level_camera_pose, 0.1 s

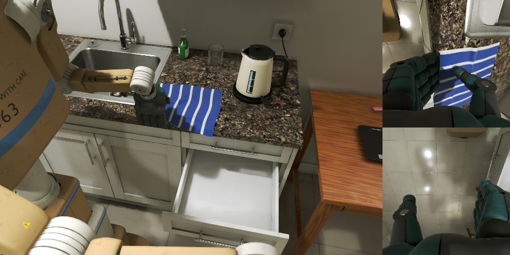R 103 752 168, 0 100 0, 20 0 98, 156, tips 0 -96 181, 43 93 184, 14 93 184, -14 93 184, -43 93 184. L -138 836 922, 9 91 40, 18 -40 90, 43, tips 0 36 180, 43 -33 184, 14 -33 184, -14 -33 184, -43 -33 184. Camera 1784, 0 71 71, 100 0 0
R526688292500600500520500598156t500500500i500500500m500500500r500500500l500500500 L466709480509591540518460590043t500500500i500500500m500500500r500500500l500500500

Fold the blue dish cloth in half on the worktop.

L465709480509592539518460590038t500499500i500502500m500502500r500502500l500502500
